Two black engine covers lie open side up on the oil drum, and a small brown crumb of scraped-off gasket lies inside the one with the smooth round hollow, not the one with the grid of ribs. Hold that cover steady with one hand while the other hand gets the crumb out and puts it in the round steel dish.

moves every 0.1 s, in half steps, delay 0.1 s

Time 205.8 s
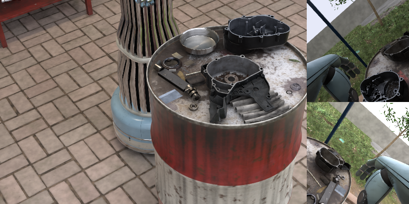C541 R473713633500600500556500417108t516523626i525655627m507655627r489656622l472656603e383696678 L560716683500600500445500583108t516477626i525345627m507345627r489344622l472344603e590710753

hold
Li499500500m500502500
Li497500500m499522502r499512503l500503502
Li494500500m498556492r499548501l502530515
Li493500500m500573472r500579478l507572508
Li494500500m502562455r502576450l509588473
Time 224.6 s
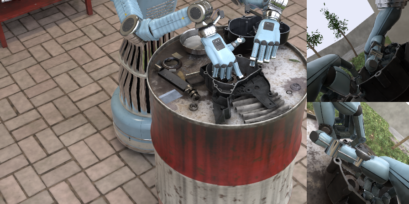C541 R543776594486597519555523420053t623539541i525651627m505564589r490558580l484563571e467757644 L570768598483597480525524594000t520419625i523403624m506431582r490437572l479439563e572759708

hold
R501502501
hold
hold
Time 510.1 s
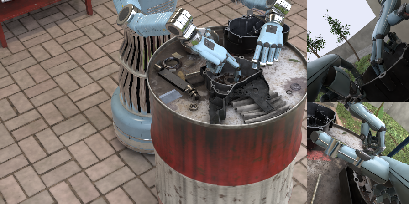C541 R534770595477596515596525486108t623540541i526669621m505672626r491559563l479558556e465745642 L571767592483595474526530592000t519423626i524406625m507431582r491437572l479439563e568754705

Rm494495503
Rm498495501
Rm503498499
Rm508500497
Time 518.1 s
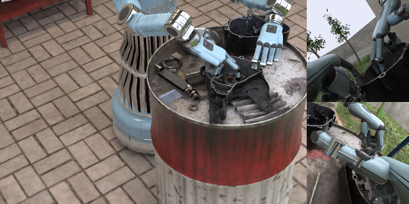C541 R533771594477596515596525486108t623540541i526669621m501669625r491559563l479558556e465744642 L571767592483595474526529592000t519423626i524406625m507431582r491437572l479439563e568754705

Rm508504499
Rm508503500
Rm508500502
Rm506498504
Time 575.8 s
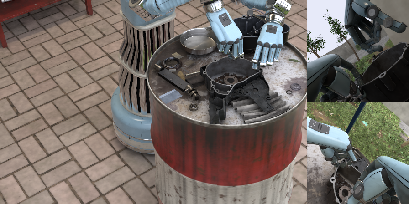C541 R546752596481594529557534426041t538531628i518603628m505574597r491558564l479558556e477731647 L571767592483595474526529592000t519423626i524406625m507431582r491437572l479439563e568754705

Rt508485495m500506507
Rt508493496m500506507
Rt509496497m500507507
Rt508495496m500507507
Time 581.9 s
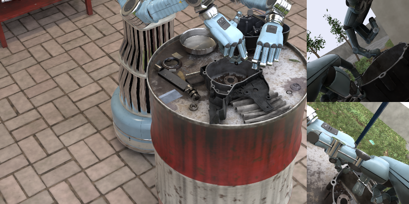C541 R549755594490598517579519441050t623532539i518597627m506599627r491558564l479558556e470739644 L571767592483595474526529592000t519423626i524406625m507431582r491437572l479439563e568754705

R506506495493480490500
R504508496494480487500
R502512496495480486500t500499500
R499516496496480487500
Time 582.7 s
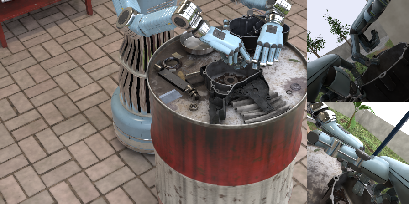C541 R550762591506599510595497470049t623533539i518597627m506599627r491558564l479558556e464749642 L571767592483595474526529592000t519423626i524406625m507431582r491437572l479439563e568754705

R500530497497482484500t500499500
R500538497497484484500t500499500
R503542497498486486500
R507542499498490489500t500501500
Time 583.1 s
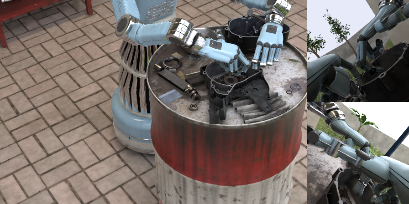C541 R551769590515598509597487480049t623532539i518597627m506599627r491558564l479558556e463757643 L571767592483595474526529592000t519423626i524406625m507431582r491437572l479439563e568754705

R513536499499494493500
R518530500500496497500t500501500
R517524504t500499500
R512520508500498500500
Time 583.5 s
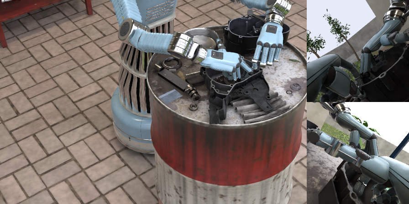C541 R555777590518598509597483484049t623532539i518597627m506599627r491558564l479558556e465760644 L571767592483595474526529592000t519423626i524406625m507431582r491437572l479439563e568754705

R507514507500498500500
R504508507500498500500t500501500
R501506507500498500500
R500504508500498500500
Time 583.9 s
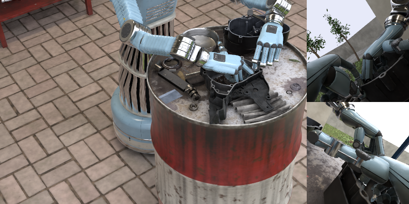C541 R555779592518598510598483486049t623532539i518597627m506599627r491558564l479558556e466762644 L571767592483595474526529592000t519423626i524406625m507431582r491437572l479439563e568754705

R500502506500498500500t500499500
Rt500499500
R501498501
Rt500501500
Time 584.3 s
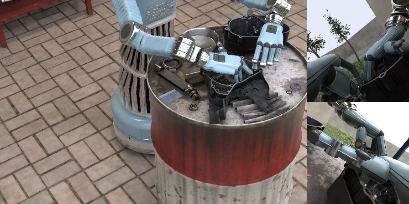C541 R555779592518598510598483487049t623532539i518597627m506599627r491558564l479558556e465762645 L571767592483595474526529592000t519423626i524406625m507431582r491437572l479439563e568754705

hold
hold
R499500501t500499500
R497502503t500499500
R497502503
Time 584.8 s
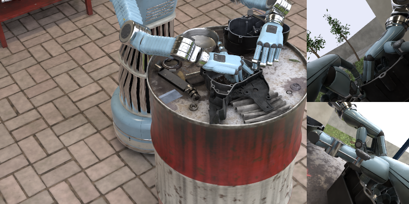C541 R555779592518598510598483487049t623533539i518597627m506599627r491558564l479558556e465762645 L571767592483595474526529592000t519423626i524406625m507431582r491437572l479439563e568754705

R497502503t500501500
hold
hold
Rt500499500
hold
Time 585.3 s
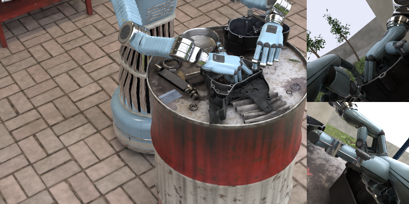C541 R555780593518598510598483486048t623533539i518597627m506599627r491558564l479558556e465763645 L571767592483595474526529592000t519423626i524406625m507431582r491437572l479439563e568754705

Rt500499500
R500500503t500501500
R500500503501500501500
R500500503500500503500
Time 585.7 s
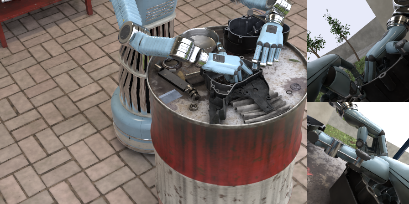C541 R555780593518598510598484486048t623533539i518597627m506599627r491558564l479558556e465763645 L571767592483595474526529592000t519423626i524406625m507431582r491437572l479439563e568754705

Rt501500500m501498500
Rt500499500m501497500
Rm501496499
Rm501495499
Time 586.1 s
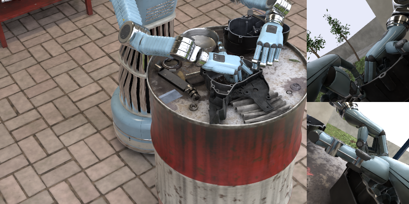C541 R555780593517598510598484487047t623533539i518596627m506598628r491558564l479558556e465763645 L571767592483595474526529592000t519423626i524406625m507431582r491437572l479439563e568754705

R500502500501500501500t500499500m501495498
Rt500501500
Rm501499499
Rm501500500
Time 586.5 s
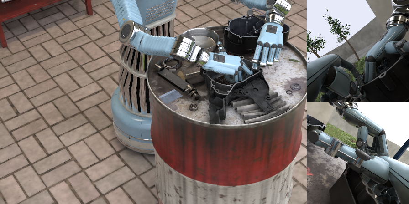C541 R555780593517598510598485486047t623533539i519595627m506597627r491558564l479558556e465762645 L571767592483595474526529592000t519423626i524406625m507431582r491437572l479439563e568754705

R499500501500500503500t500499500
R500498500500498506500
R500498500500498508500t500499500m501499500
R501498501500500508500t500501500
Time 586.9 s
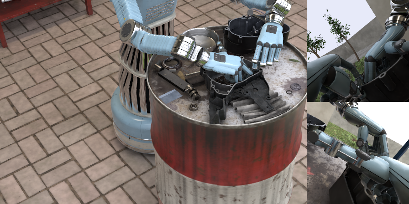C541 R554780593513599511599489487048t623533539i519596627m506599627r491558564l479558556e467760644 L571767592483595474526529592000t519423626i524406625m507431582r491437572l479439563e568754705

R501498501501500507500m501498500
R500498500501498507500
R500498500m500498500
hold
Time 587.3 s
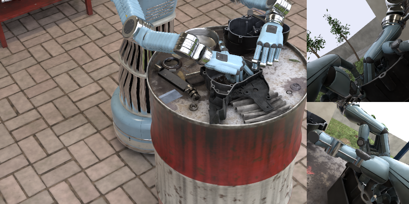C541 R554780593508599511599493488047t623534539i518596627m506599628r491558564l479558556e469757644 L571767592483595474526529592000t519423626i524406625m507431582r491437572l479439563e568754705

hold
R500498500501500504500
R500498500501500507500
R503498500501500510500
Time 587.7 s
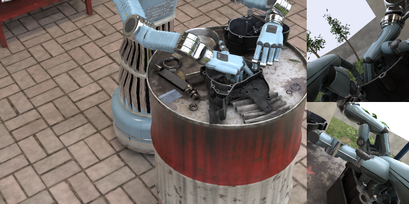C541 R554780593505599512599496488047t623534539i518596627m506599628r491558564l479558556e470755644 L571767592483595474526529592000t519423626i524406625m507431582r491437572l479439563e568754705

R503500500501500510500
R501500501501498510500
R501500501500498508500m501498499
Rm501497499
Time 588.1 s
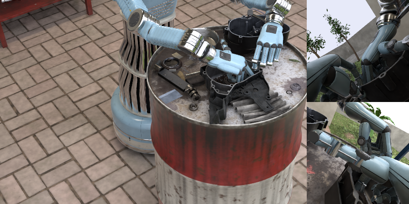C541 R554780593498599512599503489047t623534539i518596627m506599628r491558564l479558556e475750645 L571767592483595474526529592000t519423626i524406625m507431582r491437572l479439563e568754705

hold
R499500501501500501500m501496498
Rm501495498
Rm501494498
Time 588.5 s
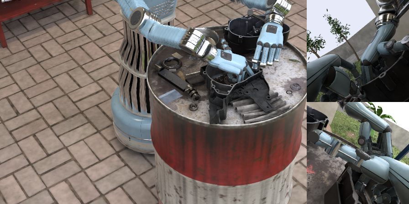C541 R554780593497599513599504489047t623534539i518596627m506598627r491558564l479558556e475749645 L571767592483595474526529592000t519423626i524406625m507431582r491437572l479439563e568754705

R500500500m501493498
R500500500500500503500m501492499
R500498500500500506500
R501498501501500507500
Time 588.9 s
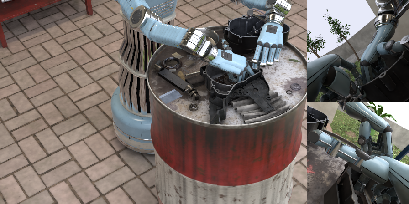C541 R555780592496599513599506489046t623534539i519594627m507597627r491558564l479558556e477747646 L571767592483595474526529592000t519423626i524406625m507431582r491437572l479439563e568754705

R501500501501498507500
R501498501501498507500
hold
R501494501498500504500m500494498
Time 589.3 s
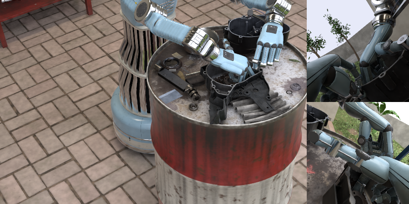C541 R555779592492599514599509490045t623534539i519594627m507597627r491558564l479558556e482742648 L572767592483595474526530592000t519423626i524406625m507431582r491437572l479439563e568754705

R501494501
R503490503m500495497
R503486503500500500500m500496497
R501486501499500499500
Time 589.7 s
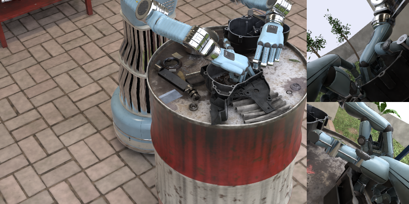C541 R555779592492599514599510490046t623534539i519594627m506597627r491558564l479558556e482741648 L572767592483595474526530592000t519423626i524405625m507431582r491437572l479439563e568754705

Rm501497497
hold
hold
hold
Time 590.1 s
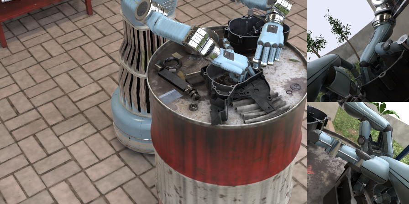C541 R555779592492599513599509490047t623534539i519595627m506598627r491558564l479558556e482742648 L572766592482595474526530592000t519422626i524405626m507431582r491437572l479439563e568754705

Rm501495497
R503490503m501494497
R501494501499500493500m501493497
R499498501497502484500m500493498
R494500503495504480500
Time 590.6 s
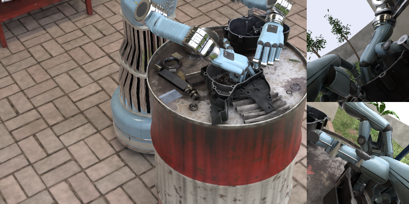C541 R555779592498599512599503489045t623534539i519594626m507597626r491558564l479558556e476748646 L572766592482595474526530592000t519423626i524406625m507431582r491437572l479439563e568754705

R494498503497506479500m500494499
R493498501498506480500m500495500
R494498500498504483500m500496500
R497498500499502490500m500499500
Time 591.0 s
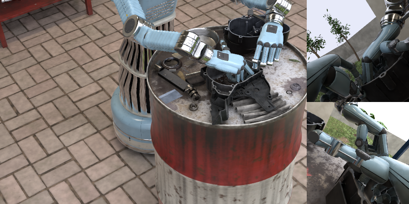C541 R555779592511599510598490485045t623534539i519594627m506597627r491558564l479558556e467760644 L572767592483595474526529592000t519423626i524406625m507431582r491437572l479439563e568754705

Rm501500500
Rm501500500
hold
R500498500
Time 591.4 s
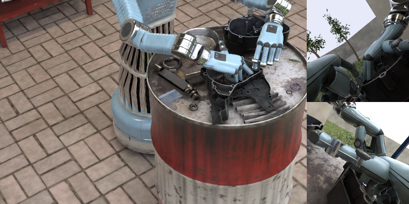C541 R555779592514599510598487484047t623534539i519595627m506599628r491558564l479558556e466761644 L572767592483595474526529592000t519423626i524406625m507431582r491437572l479439563e568754705

R500494497499500496500
R497490494499502493500
R496486493499504493500
R493478493499504496500
